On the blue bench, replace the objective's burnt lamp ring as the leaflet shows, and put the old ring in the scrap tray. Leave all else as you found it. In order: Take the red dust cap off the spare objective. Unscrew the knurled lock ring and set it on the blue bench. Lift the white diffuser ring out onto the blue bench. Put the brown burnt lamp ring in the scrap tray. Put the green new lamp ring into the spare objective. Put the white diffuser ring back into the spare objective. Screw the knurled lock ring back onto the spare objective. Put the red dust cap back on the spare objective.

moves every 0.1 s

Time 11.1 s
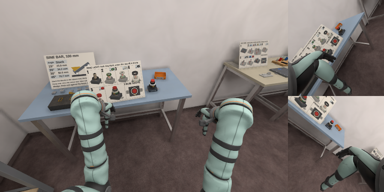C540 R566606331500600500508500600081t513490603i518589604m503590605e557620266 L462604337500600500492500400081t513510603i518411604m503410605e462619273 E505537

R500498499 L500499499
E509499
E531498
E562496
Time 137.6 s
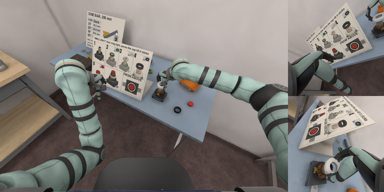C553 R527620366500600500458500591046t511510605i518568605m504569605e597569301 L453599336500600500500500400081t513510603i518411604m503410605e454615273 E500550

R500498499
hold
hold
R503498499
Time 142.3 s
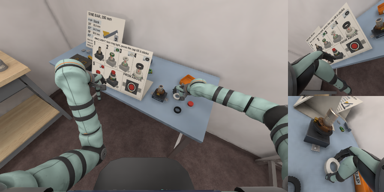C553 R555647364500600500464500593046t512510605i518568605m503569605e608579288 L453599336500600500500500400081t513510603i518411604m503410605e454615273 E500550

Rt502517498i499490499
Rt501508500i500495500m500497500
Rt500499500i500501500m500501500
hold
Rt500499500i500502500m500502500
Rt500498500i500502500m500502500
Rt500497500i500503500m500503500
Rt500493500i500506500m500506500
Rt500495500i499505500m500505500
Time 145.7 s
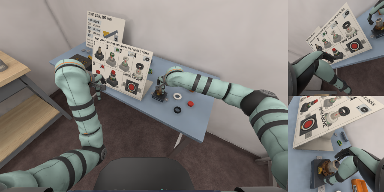C553 R527629366500600501477499597062t513502605i518577606m503577605e593575301 L453599336500600500500500400081t513510603i518411604m503410605e454615273 E500550

hold
R500500499
hold
hold
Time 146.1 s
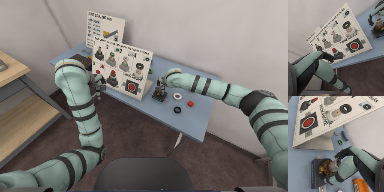C553 R527630366500600501478500598062t513502605i518577606m503577605e593576301 L453599336500600500500500400081t513510603i518411604m503410605e454615273 E500550

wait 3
R499499499t500505500i500497500m500498500
R499500499t500501500i500499500
R499501498t500503500i500498500
R499502498t500510500i500494500m500496500
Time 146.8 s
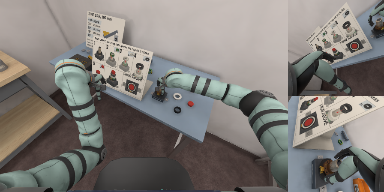C553 R527631366501600501478500598058t513505605i518575606m503575605e593576301 L453599336500600500500500400081t513510603i518411604m503410605e454615273 E500550

R499503498t500502500i500499500m500499500
R499503499t500498500
R499503499
R500502498
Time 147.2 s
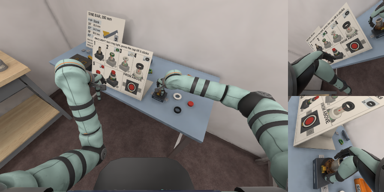C553 R526633366500600501478500598055t513506605i518573606m503574605e592577301 L453599336500600500500500400081t513510603i518411604m503410605e454615273 E500550

R500501499
hold
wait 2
Rt500504500i500496500m500495500
hold
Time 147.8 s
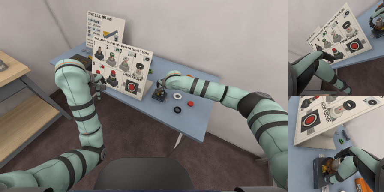C553 R526634366500600501478500598056t513505605i518573606m503573606e592578300 L453599336500600500500500400081t513510603i518411604m503410605e454615273 E500550

Ri500496500m500495500
Rt500503500i500496500m500495500
Rt500503500i500496500m500495500
Rt500503500i500496500m500495500
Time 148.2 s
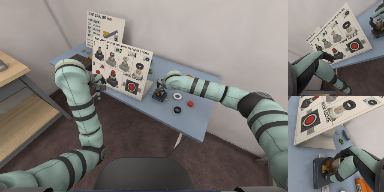C553 R526634366500600501478500598045t513510605i518568606m503567606e592578300 L453599336500600500500500400081t513510603i518411604m503410605e454615273 E500550

Rt500504500i500495500m500500499
Rt500499500i500499500m500499500
Rt500506499i500496499m500497499
Rt501512498i500492499m500494499
Rt501517497i500489498m500493498
Rt501515498
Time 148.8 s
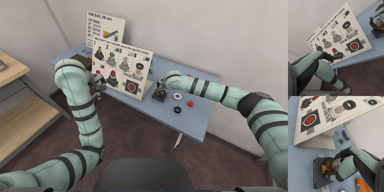C553 R526634366500600501478500598041t513512604i518566605m503566605e592578300 L453599336500600500500500400081t513510603i518411604m503410605e454615273 E500550

Rt501516497i500488498m501492498
hold
hold
Ri499488498m500492499
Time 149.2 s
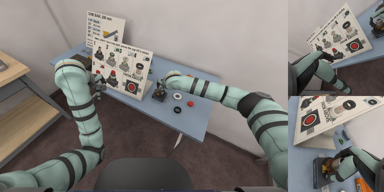C553 R526634366500600501478500598041t513512604i518565605m504565605e592578300 L453599336500600500500500400081t513510603i518411604m503410605e454615272 E500550

R499497498
R499496498
R500494498
R500493498
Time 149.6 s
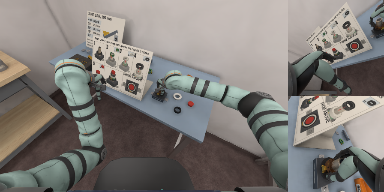C553 R527633365501600501478500598041t513512604i518565605m503565606e593577300 L453599336500600500500500400081t513510603i518411604m503410605e454615272 E500550

R499493498
R499493498
R499493498
R499492498
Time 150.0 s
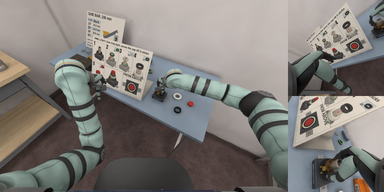C553 R526631365500600501478499598041t512512604i518565605m503565606e593576300 L453599336500600500500500400081t513510603i518411604m503410605e454615272 E500550

R499492498
R500493498
R500493498
R500492498
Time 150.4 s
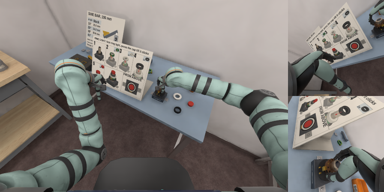C553 R526629365501600501478500598041t512512604i518566605m503565606e593575301 L453599336500600500500500400081t513510603i518411604m503410605e454615272 E500550

R500492498
R499493498
R499492498
R499492498
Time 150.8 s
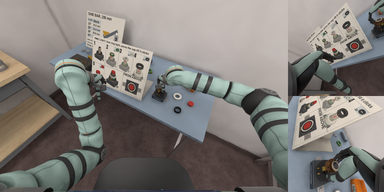C553 R526626365500600501478499598041t512512604i518566605m503565606e594574301 L453599336500600500500500400081t513510603i518411604m503410605e454615272 E500550

R499492498
R499492498
R499492498
R499493498t503516498
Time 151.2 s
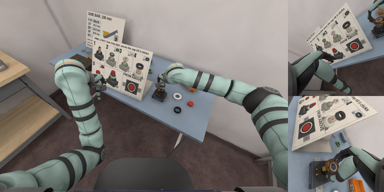C553 R526624366500600501478499598041t512512604i518565605m503565606e594573301 L453599336500600500500500400081t513510603i518411604m503410605e454615272 E500550

R499493499
R500492499
R500492498
R499493498
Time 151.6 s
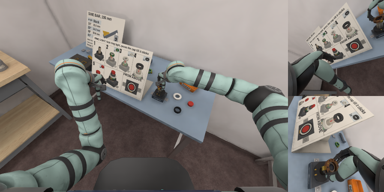C553 R526621366500600501478500598041t514511604i518565605m503564606e594571302 L453599336500600500500500400081t513510603i518411604m503410605e454615272 E500550

R499494499t500512499i499492499m501495499
R500495499
R500496499
R500497499t499513498i500493499
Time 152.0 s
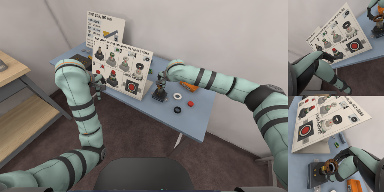C553 R526620366500600501478500598041t514510605i517565605m504564606e595571302 L453599336500600500500500400081t513510603i518411604m503410605e454615273 E500550

hold
R500498499
hold
hold
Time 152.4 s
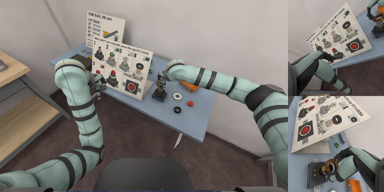C553 R526620366500600501478500598041t513511604i518565605m504564606e595571302 L453599336500600500500500400081t513510603i518411604m503410605e454615273 E500550

R504498501
R509497504500499500500
R516496507
R523496510500499500500
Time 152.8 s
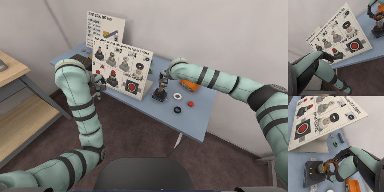C553 R531619368500600500477500597041t513511604i518565605m504564606e597570301 L453599336500600500500500400081t513510603i518411604m503410605e454615273 E500550

R530497513500498500500
R534497515501498500500
R535497516501498501500t501514498i500492499m500495498
R535499516500498500500t501516498i500491499m500494498
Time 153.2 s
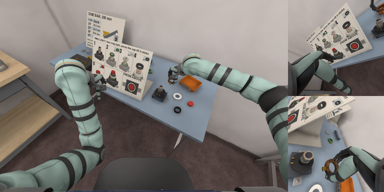C553 R545618375500600501474499597041t513511604i518565605m504564606e603568298 L453599336500600500500500400081t513510603i518411604m503410605e454615273 E500550

R535500515500498500500t501517498i499490499
R535499515500498500500t501518497i499489498m500493498
R536499515
R536500515501498500500
